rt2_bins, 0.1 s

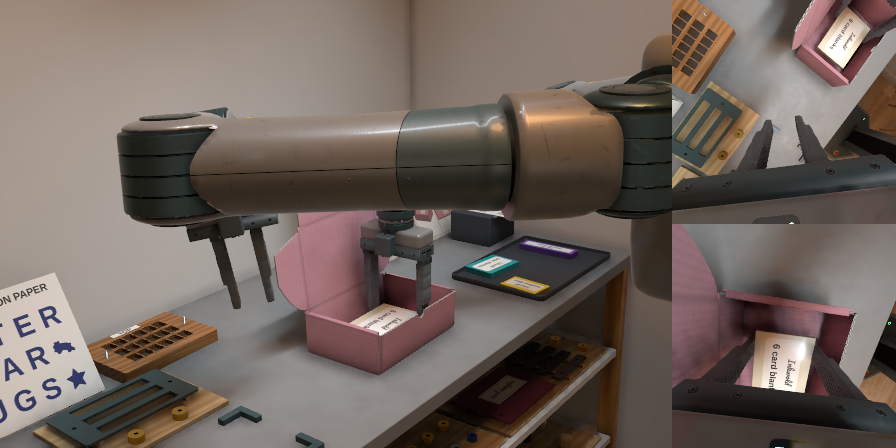R 645 -102 40, 0 0 -100, -100 -8 0, 98. L 648 235 182, 1 -21 -98, -66 -74 15, 40. Base. Camera -241 964 646, 66 -69 -30, -73 -69 -4

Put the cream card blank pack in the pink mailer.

0 128 128 125 128 128 128 71 128 128 128 128 128 128 176 128 128 128
